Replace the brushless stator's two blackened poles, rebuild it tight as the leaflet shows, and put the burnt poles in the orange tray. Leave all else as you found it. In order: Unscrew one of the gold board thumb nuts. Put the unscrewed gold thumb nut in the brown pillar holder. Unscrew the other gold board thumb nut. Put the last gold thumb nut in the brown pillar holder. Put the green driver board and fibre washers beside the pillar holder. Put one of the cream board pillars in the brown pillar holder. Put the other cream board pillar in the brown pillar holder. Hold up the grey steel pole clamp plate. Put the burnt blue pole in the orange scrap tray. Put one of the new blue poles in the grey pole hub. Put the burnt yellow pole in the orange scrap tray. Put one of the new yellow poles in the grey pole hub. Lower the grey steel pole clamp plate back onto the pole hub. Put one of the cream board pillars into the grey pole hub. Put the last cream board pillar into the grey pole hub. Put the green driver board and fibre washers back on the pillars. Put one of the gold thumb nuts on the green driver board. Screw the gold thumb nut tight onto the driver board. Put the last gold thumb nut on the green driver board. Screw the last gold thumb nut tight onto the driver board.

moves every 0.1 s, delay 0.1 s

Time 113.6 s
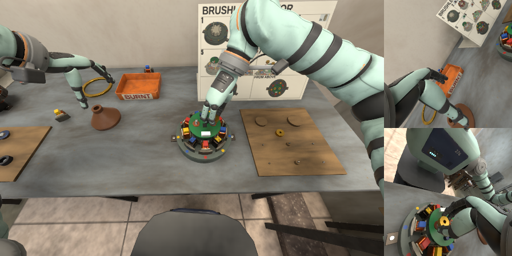C557 R515567303501600500429501430018t512523605i521554605m506555605e591542289 L439555316500600500468500405080t513510603i518411604m503410605e381560271 E503541

R500493499
R502488498500502500500
R512489499500510500500t503516495
R523493500500520500500
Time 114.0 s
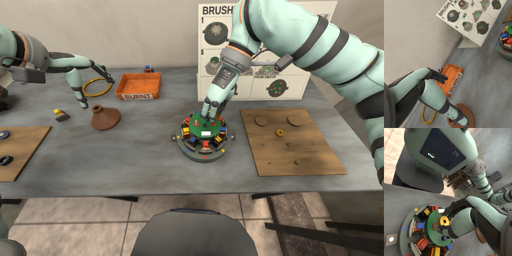C557 R517563303501600500424501435018t513524605i521554605m506555605e594540288 L440555316500600500468500405080t513510603i518411604m503410605e382560271 E503541

R531501500500529500500i498492497
R534509500500535500500
R532513501500537500500
R530514501501537500500
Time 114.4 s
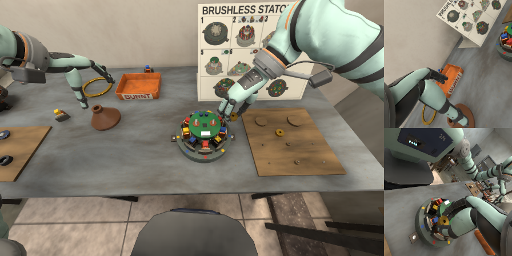C557 R531567303501600500402501480018t514524605i520555605m506555605e612541275 L439555316500600500468500405080t513510603i518411604m503410605e381560271 E503541

R528515500501538500500
R527516500500538500500
R527519500500537500500
R526522500501536500500
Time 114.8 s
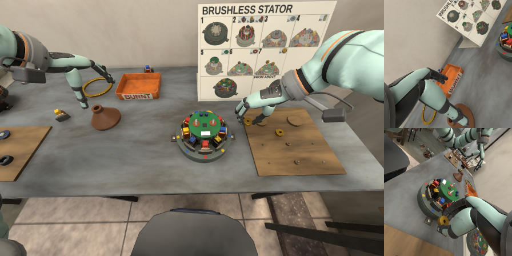C557 R543575304501600500407501537018t514524605i520555605m506555605e625539257 L439555316500600500468500405080t513510603i518411604m503410605e381560272 E503541

R522525500501532500500
R517525499500526500500
R509521499500515500500
R502515500
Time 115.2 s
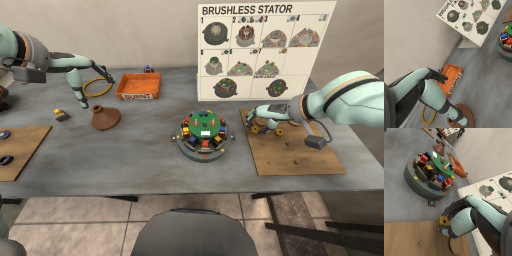C557 R550585304501600499427501569018t514524605i520555605m506555605e629538249 L439555316500600500468500405080t513510603i518411604m503410605e381560272 E503541

R500510499
R500506499
R500503499
R500500499
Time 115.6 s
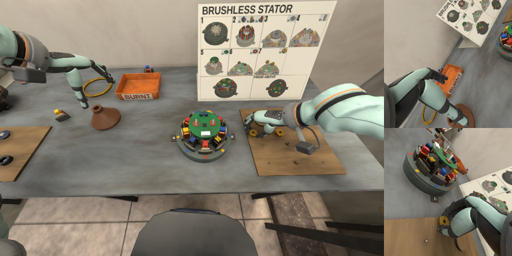C557 R550590304501600500428501570018t514524605i520555605m506555605e629540249 L439555316500600500468500405080t513510603i518411604m503410605e381560272 E503541

Rt500513496i498493498m500495498
Rt500514496i498492498m500494498
Rt500511497i499494499m500496499
Rt500504499i500498499m500498499
Rt500499500i501500500m500501500
Rt500499500i500501500m500501500
Rt500498500i500502500m500502500
R500498499t500498500i500503500m500503500
R500496499t500494500i500506500m500506500
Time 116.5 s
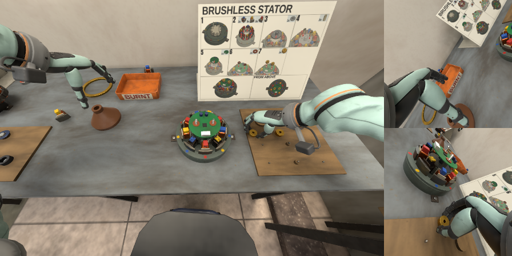C557 R550590304501600500428501570023t514521605i520557605m506557605e629540249 L439555316500600500468500405080t513510603i518411604m503410605e381560272 E503541

R500489499t500489500i500511500m500511500
R499480499500502500500t499485500i500515500m500515500
R493470498500507500500t499482500i500518500m500517500
R484464498500512500500t499481500i500519500m500518500
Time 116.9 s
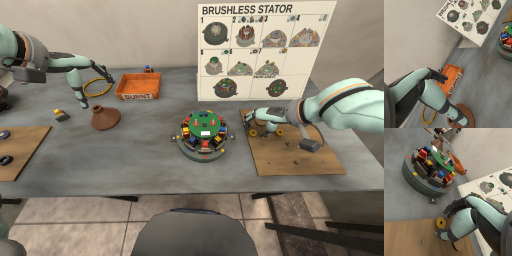C557 R550585304501600500429501571042t513513605i520567605m506567605e629538249 L439555316500600500468500405080t513510603i518411604m503410605e381560272 E503541

R472462497500519500500t500482498i499514499m500518500
R461464497500524500500i499509499
R454470497500526500500i500505499
R450475496500527501500
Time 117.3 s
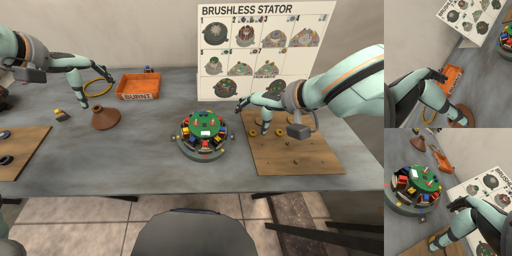C557 R536569303501600499455501589081t513491604i520587605m506589605e616529269 L439555317500600500468500405080t513510603i518411604m503410605e381560272 E503541

R449481495501526501500
R450487495501524500500
R460498495501518500500
R473508496501512501500
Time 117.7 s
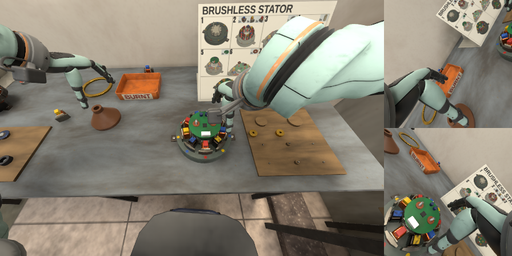C557 R515562302501600499491501600081t513490603i520589604m506590605e589513285 L439555316500600500468500405080t513510603i518411604m503410605e382560271 E503541

R487515498501506501500
R498517499500502501500
R501514499
R501509499
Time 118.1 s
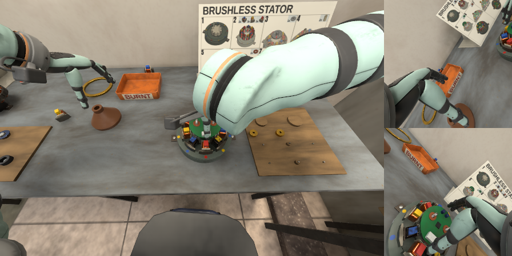C557 R509569302501600500499500600081t513490603i520589604m506590605e583514288 L440555316500600500468500405080t513510603i518411604m503410605e382560272 E503541

R501504498
hold
hold
hold
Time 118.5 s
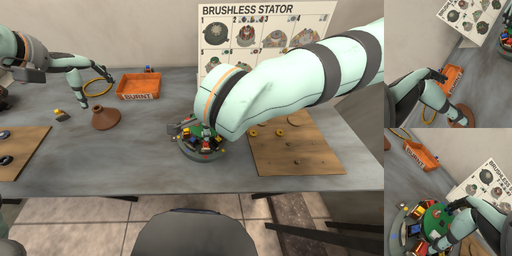C557 R509571302500600500499500600081t513490603i520589604m506590605e583516288 L439555316500600500468500405080t513510603i518411604m503410605e382560272 E503541

R500499499
hold
hold
R501498499
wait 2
Rt500508502i500497501m500497500
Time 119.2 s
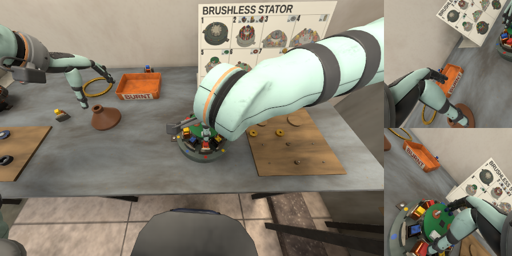C557 R509571302500600500499500600081t513490603i520589604m506590605e583516288 L439555316500600500468500405080t513510603i518411604m503410605e381560272 E503541

Rt500510502i500495501m500495500
hold
Rt500506500i500495500m500495500
Rt500499500i499500500m500495500
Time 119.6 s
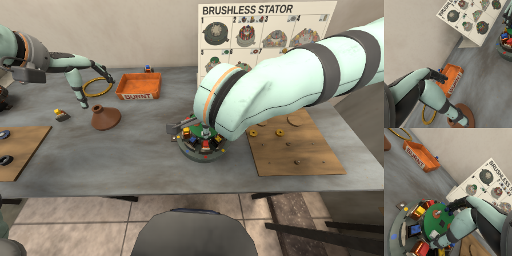C557 R509571302500600500499500600075t513498605i520585605m506585605e583516288 L439555316500600500468500405080t513510603i518411604m503410605e381560271 E503541

Rt500499500i500499500m499500500
Rt500506501i500497501m500499500
Rt500513501i500494501m500497500
Rt500516501i500493501m500493500
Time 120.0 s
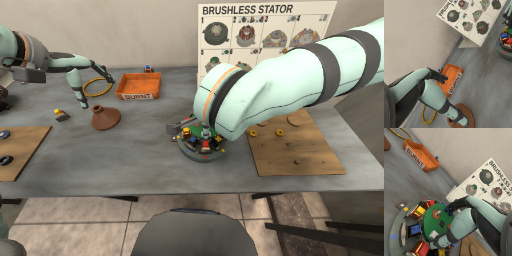C557 R509571302500600500499500600073t513499605i520584605m506584605e583516288 L439555316500600500468500405080t513510603i518411604m503410605e381560271 E503541

Rt500513501
Rt500513501i499492502m500492501
hold
hold
R501497499i499492501m500493500
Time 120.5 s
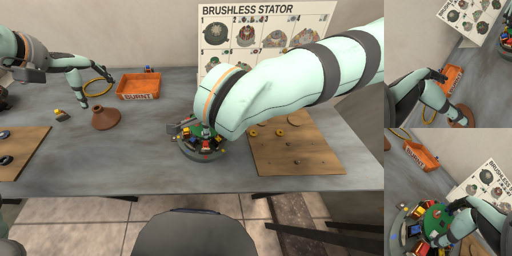C557 R509571302500600500499500600072t513498605i520583606m505583606e583516288 L439555316500600500468500405080t513510603i518411604m503410605e381560271 E503541

R501494499
R501490499
R500487498
R500485498
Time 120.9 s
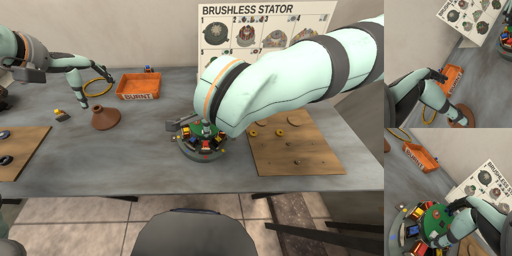C557 R509568302500600500499500600072t513498605i520583605m505583605e583513287 L439555316500600500468500405080t513510603i518411604m503410605e381560271 E503541

R502485499
R505487500e507501498
R509491500
R516495502
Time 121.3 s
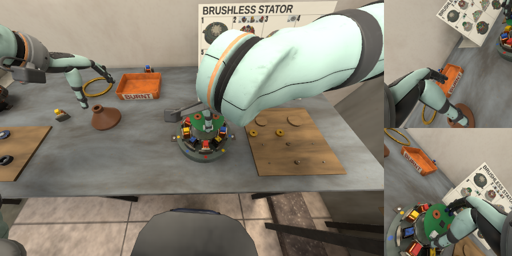C557 R511563302500600500499500600072t513498605i520583605m505583605e585512286 L440555316500600500468500405080t513510603i518411604m503410605e382560272 E503541

R521496503
R527499503
R531501504
R534502505
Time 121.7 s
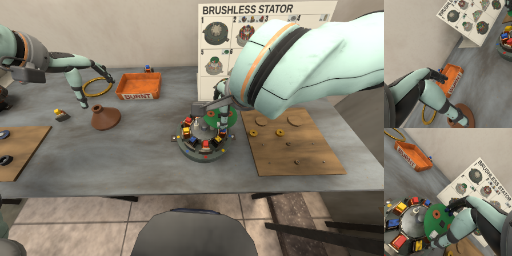C557 R522563304500600500499500600072t513498605i520583605m505583605e597515281 L439555316500600500468500405080t513510603i518411604m503410605e381560271 E503541

R536504506t501515501i500493501
R536505505
R536505505
R536506505
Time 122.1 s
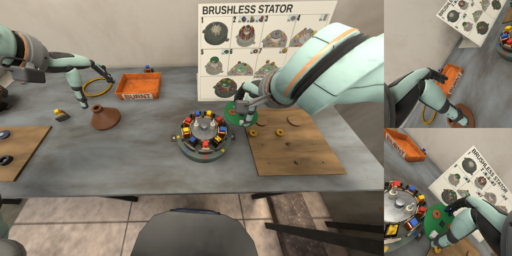C557 R538566307500600500499500600072t513498605i520583605m506583605e612521270 L439555316500600500468500405080t513510603i518411604m503410605e381560271 E503541

R536506506
R535506506
R535507505
R535508505
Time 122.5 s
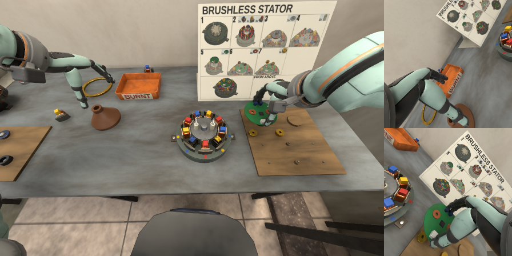C557 R553569309500600500499500600072t513498605i520583605m506583605e623525257 L439555316500600500468500405080t513510603i518411604m503410605e381560272 E503541

R535508505
R535508506
R535509505
R534510505
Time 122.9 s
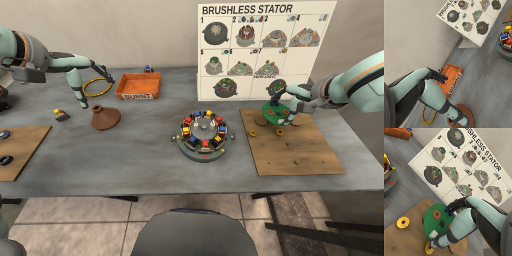C557 R567573312500600499499501600072t513498605i520583605m506583605e628526246 L439555316500600500468500405080t513510603i518411604m503410605e381560272 E503541

R534511505
R533511505
R531511505
R527512504
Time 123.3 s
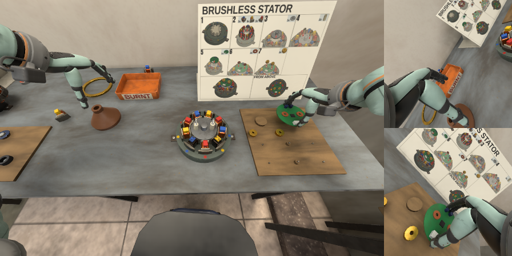C557 R583580315500600499499501600072t513498605i520583605m506583605e631525234 L439555316500600500468500405080t513510603i518411604m503410605e381560272 E503541

R522512503
R515511502
R509510500
R505509500
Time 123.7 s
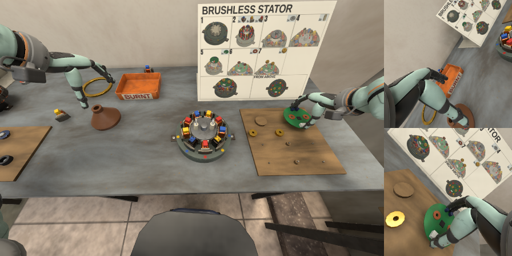C557 R591585316500600499499501600072t513498605i520583605m506583605e631525232 L439555316500600500468500405080t513510603i518411604m503410605e381560272 E503541

R501507499
R500505499
R499503499
hold
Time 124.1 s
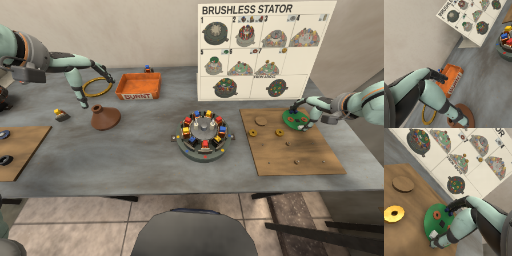C557 R591588316500600500499500600072t513498605i520583605m506583605e631526232 L439555316500600500468500405080t513510603i518411604m503410605e381560272 E503541

hold
R500499499
hold
Rt501507501i500497501m499497500
Rt499500500i500500501m500500501
Rt500499500i500501500m500501500
Rt500498500i500501500m500502500
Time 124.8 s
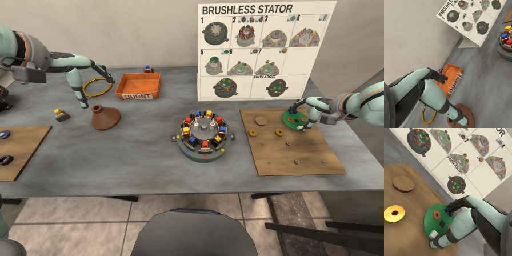C557 R591588316500600500499500600075t513497605i520585606m505584606e632526232 L439555316500600500468500405080t513510603i518411604m503410605e381560272 E503541

Ri500502500m500502500
Rt500498500i500503499m500503500
Rt500494499i500504499m500506500
Rm500506500
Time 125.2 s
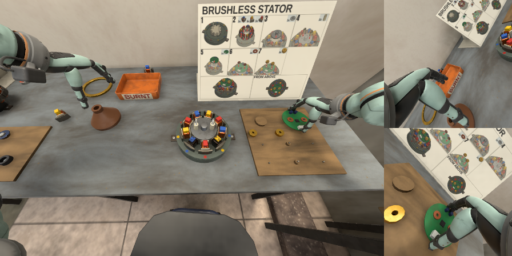C557 R591589316500600500499500600080t513494604i520586605m506587606e631526232 L439555316500600500468500405080t513510603i518411604m503410605e381560272 E503541

Rm500505499
Rm500501499
Rm500499500
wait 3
R500496499
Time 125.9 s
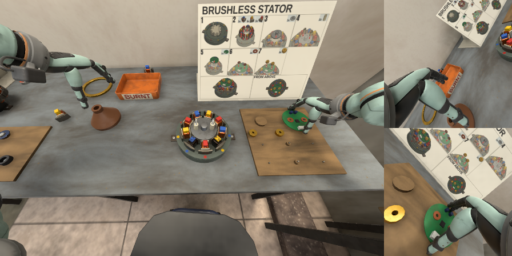C557 R591589316500600499499501600081t513490603i520589604m506590605e631526232 L439555316500600500468500405080t513510603i518411604m503410605e381560272 E503541

R500493499
R499490499
R499489499
R500492499
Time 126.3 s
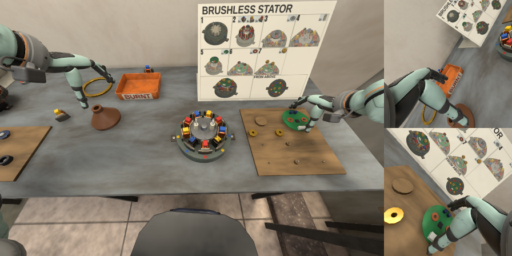C557 R591585316500600499499501600081t513490603i520589604m506590605e631525232 L439555316500600500468500405080t513510603i518411604m503410605e381560272 E503541

hold
R500498499
R500498499
hold
R499496499t500505501i500495501m500494500
R496491498t500511501i500489501m500489500
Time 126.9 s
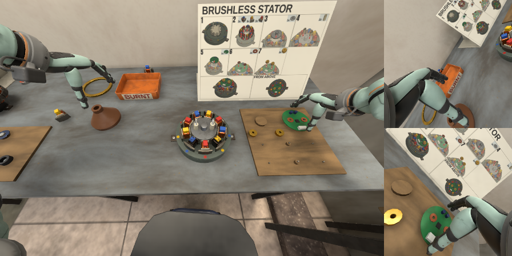C557 R591585316500600499499501600081t513490603i520589604m506590605e631525231 L439555316500600500468500405080t513510603i518411604m503410605e381560272 E503541

R488486497500501500500t500512501i500488501m500489500
R476483495500503500500t500513500i500488500m500488500
R465482494500504500500t499512500i500489500m500488500
R457483493500505500500t499512500i500489500m500488500
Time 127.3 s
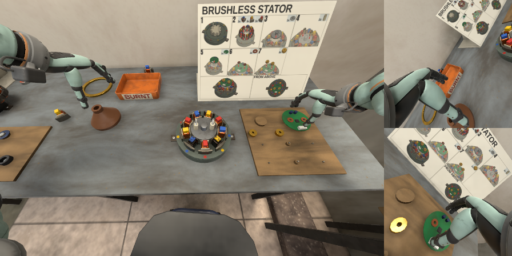C557 R585580315500600500501500600063t513502605i520577606m506578605e631525233 L439555316500600500468500405080t513510603i518411604m503410605e381560272 E503541

R453483492500505500500t500513500i500489500m500488500
R452484492500506500500t500501500i500499500m500497500
R452485491500507500500t501513498i499494499m500494498e480499549
R452486491500507500500t500500499i500497500m500497500e472493550
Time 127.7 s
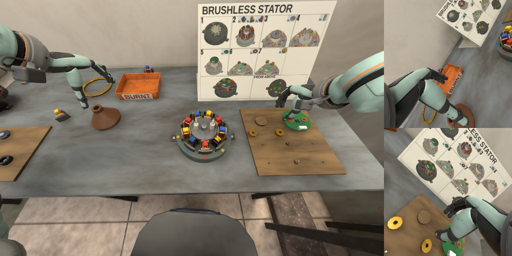C557 R566573312500600500510500600038t513515605i520565606m506565606e627527249 L439555316500600500468500405080t513510603i518411604m503410605e381560272 E503541

R451487491500507500500t500503500i500495500m500495500
R451489491500507500500t500503500i500498500m500498500
R451488492500507500500t502524493i499488497m499489496
R451489491500507501500t500500501i500498500m500499500
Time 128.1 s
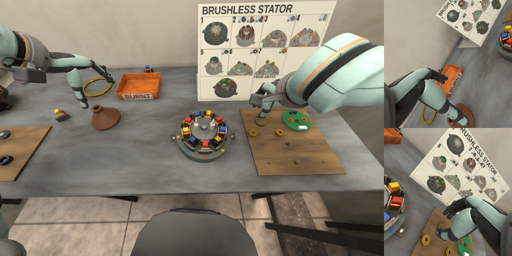C557 R544568309501600500520500598031t513518604i520561605m506561605e613522270 L439555316500600500468500405080t513510603i518411604m503410605e381560272 E503541

R452490490500506501500t500506499i500495500m500496500
R452491490500506501500t499488503i501505501m500504502
R452492491500506501500
R453495492500505500500
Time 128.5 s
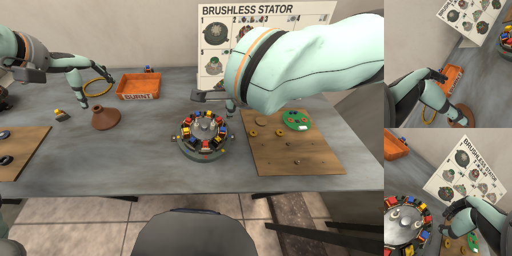C557 R520564305500600500531500595021t513524604i520557605m505558605e583507284 L439555316500600500468500405080t513510603i518411604m503410605e381560272 E503541

R461499493500504500500e455492509
R472503494t500499500e467499506
R484510496500501501500e480499503
R494517497e488503503
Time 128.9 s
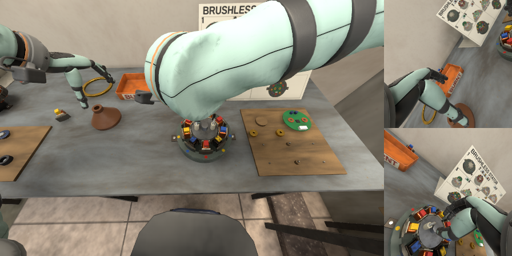C557 R505564303501600499536500593028t513519604i520560605m505559605e569504286 L440555316500600500468500405080t513510603i518411604m503410605e382560272 E503541

R500519498e497510506
R501517499e498513507
R501513499e498512506
R501508499
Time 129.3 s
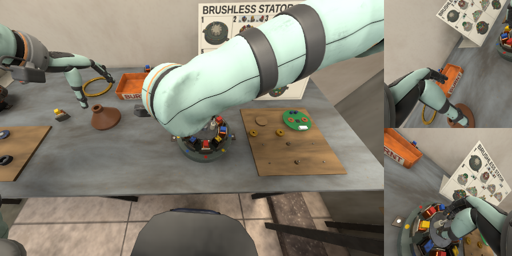C557 R503573303501600499537500593028t513519604i520560605m505559605e565507289 L440555316500600500468500405080t513510603i518411604m503410605e382560271 E503541

R501504499
R501501499
hold
hold
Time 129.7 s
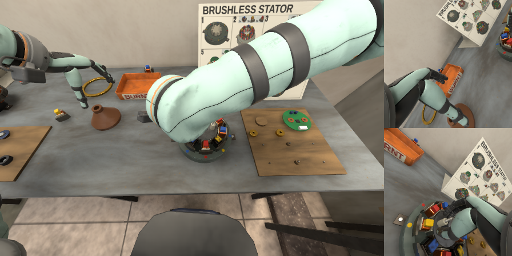C557 R503575303501600499536500593028t513519604i520560605m505559605e565508289 L440555316500600500468500405080t513510603i518411604m503410605e382560271 E503541

Rt500503500i500498500m500498500
Rt500505500i500496500m500496500
hold
Rt500504500i500496500m500496500
Rt500504500i500496500m500496500
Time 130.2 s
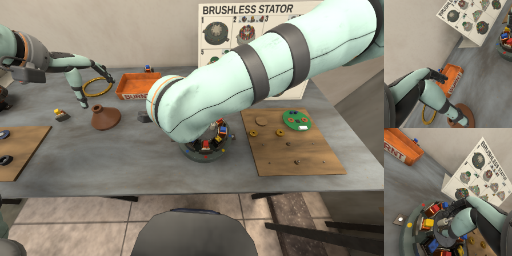C557 R503575303500600499536500593020t513523604i520556605m505556605e565508289 L440555316500600500468500405080t513510603i518411604m503410605e382560272 E503541

Ri500496500m500496500
Rt500504500i500496500m500496500
Rt500504500i500496500m500495500
Rt500504500i500496500
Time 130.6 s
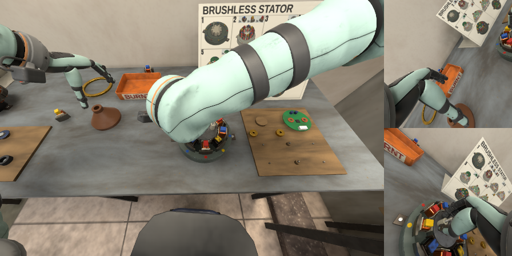C557 R503575303500600499536500593011t513528604i520551605m505551605e565508289 L440555316500600500468500405080t513510603i518411604m503410605e382560271 E503541

Rt500504500i500496500m500495500
Rt500501500i500496500m500495500
Rt500499500m501500500
Rt500505498i499499499m500498498
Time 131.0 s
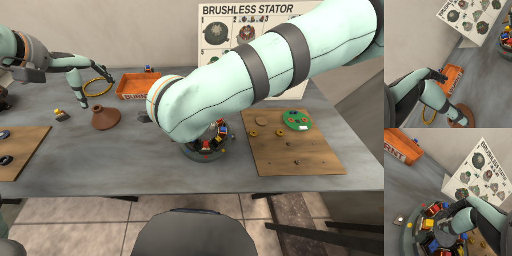C557 R503575303500600499536500593007t513528605i521548606m505548606e565508289 L440555316500600500468500405080t513510603i518411604m503410605e382560272 E503541

Rt501511497i499498499m500497498
Rt501515495i498496498m499494497
R501498499t501513496
R501493499i499494498
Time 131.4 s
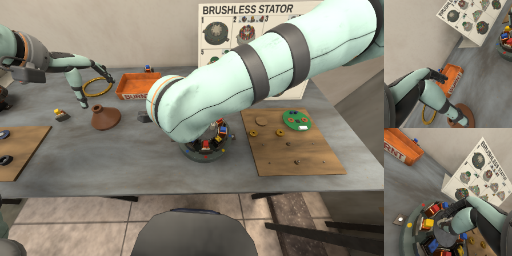C557 R503575303501600499536500593005t513531604i520549605m505548605e565508289 L440555316500600500468500405080t513510603i518411604m503410605e382560272 E503541

R501487499
R501482498
R501477498
R501475499
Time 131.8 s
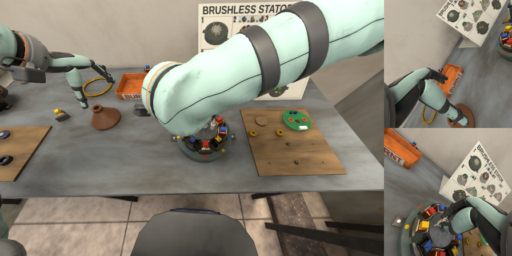C557 R503568302500600500536500593004t513531604i521548605m505548605e566503286 L440555316500600500468500405080t513510603i518411604m503410605e382560271 E503541

R502477500
R510482502500499500500
R520488506500498500500e527505499
R533496511500496500500e539517501
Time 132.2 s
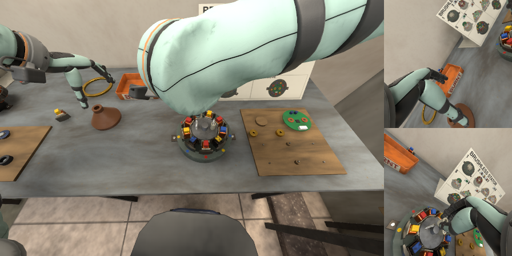C557 R506561304500600499535500594004t513531604i521548605m505548605e569500284 L440555316500600500468500405080t513510603i518411604m503410605e382560272 E503541

R543502515500495500500e549523498
R548506516500494500500e555530494
R548508516501493500500e553532489
R548510516501492499500
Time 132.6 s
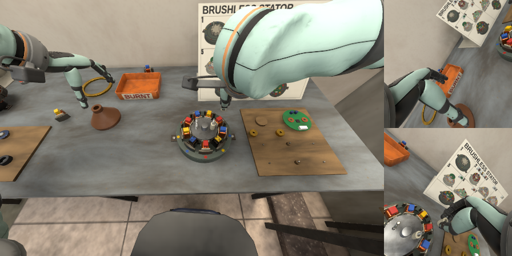C558 R527563311500600500526500597004t513531604i521548605m505548605e595512280 L439555316500600500468500405080t513510603i518411604m503410605e381560271 E503541

R548511516500492499500
R547513516500492500500
R547514516500492500500
R547515516500492499500
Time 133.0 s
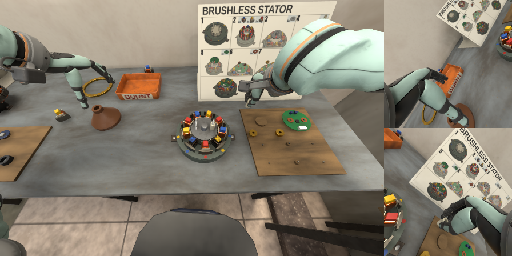C557 R545569318500600499515501599004t513531604i521548605m505548605e611522272 L439555316500600500468500405080t513510603i518411604m503410605e381560272 E503541

R546516516500492499500t500510497i498494498
R544517515501493500500
R542519514501494500500
R533520511500495500500
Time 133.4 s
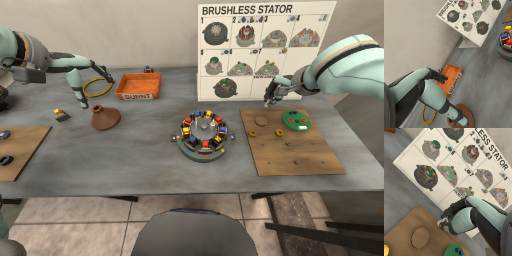C557 R568578326500600499503500600004t513531604i520549605m505548605e625531255 L439555316500600500468500405080t513510603i518411604m503410605e381560272 E503541

R523520507500496500500
R511517504
R503514501
R500510499
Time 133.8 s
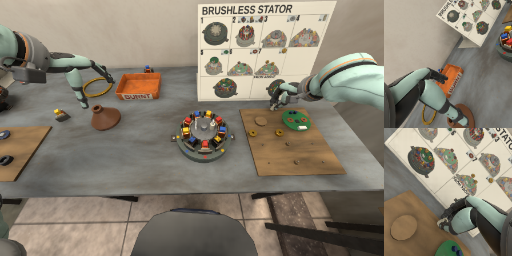C557 R574586329500600499499501600005t513531604i520549605m505548605e627534252 L439555316500600500468500405080t513510603i518411604m503410605e381560272 E503541

R499506498
R499502498
hold
R500499499
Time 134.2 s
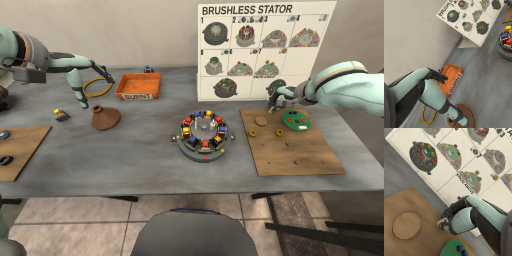C557 R574588328500600499499501600005t513531604i520549605m505548605e627535253 L439555316500600500468500405080t513510603i518411604m503410605e381560272 E503541

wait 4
R499498500
hold
hold
hold
Rt500505498i499497499m500497499
R500499499500499500500t499500500i500499500m500499500
